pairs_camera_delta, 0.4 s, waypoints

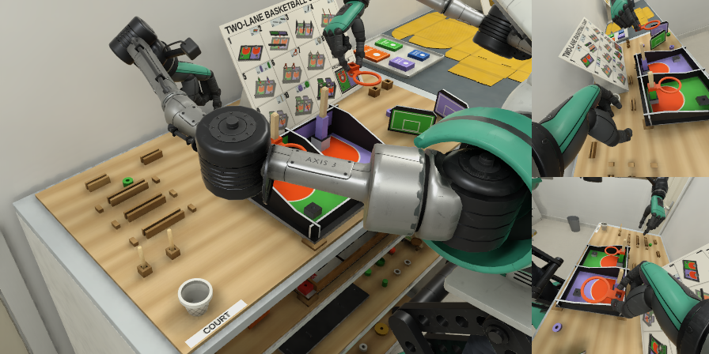R 195 -257 1130, 24 93 27, -84 34 -41, 10, tips 15 29 124, 15 63 125, 7 45 63, -10 43 56, -22 42 51. L -116 -122 998, 23 83 51, -47 55 -69, 29, tips 15 -16 124, 15 -77 126, 6 -43 74, -10 -40 66, -21 -39 60. Base. Camera 707, 0 -78 -62

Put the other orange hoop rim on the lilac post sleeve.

R: position x=-50 y=+24 z=-39 rotation rx=-0.1 ry=-7.5 rz=-5.6 grip=-10 thumb thumb_x=+1 thumb_y=+11 thumb_z=-3 index index_x=+2 index_y=-9 index_z=-2 middle middle_x=+0 middle_y=+0 middle_z=+0 ring ring_x=+0 ring_y=+0 ring_z=+0 little little_x=+1 little_y=+0 little_z=+0 | L: position x=+0 y=+0 z=+0 grip=+1 thumb thumb_x=-1 thumb_y=+1 thumb_z=+0 index index_x=+0 index_y=+0 index_z=+0 middle middle_x=+0 middle_y=+0 middle_z=+0 little little_x=+0 little_y=+0 little_z=+0 | base forward=+0 left=+0 turn_left=+0.0
